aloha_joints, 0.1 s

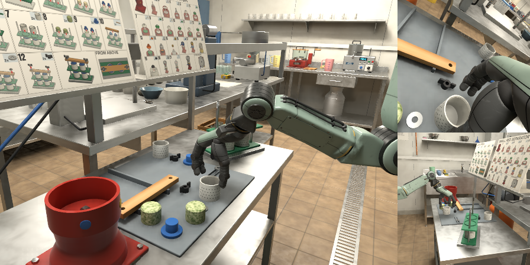R joints -9 -4 117 -27 -87 44, 521 -11 77, 0 0 -100, 77 -64 0, 75, tips 19 9 149, 31 103 150, 8 103 150, -13 48 80. Torso joints 680. Base. Camera 424 715 442, 17 -93 -31, -98 -19 4
[-0.156, -0.069, 2.047, -0.471, -1.522, 0.765, 0.65, 0.019, 0.009, 0.149, 0.031, 0.103, 0.150, 0.008, 0.103, 0.150, -0.013, 0.048, 0.080, 0.680, 0.000, 0.000, 0.000]

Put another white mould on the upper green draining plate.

[-0.156, -0.078, 2.019, -0.472, -1.489, 0.782, 0.60, 0.019, 0.013, 0.149, 0.031, 0.101, 0.150, 0.008, 0.101, 0.150, -0.013, 0.048, 0.079, 0.680, 0.000, 0.000, 0.000]
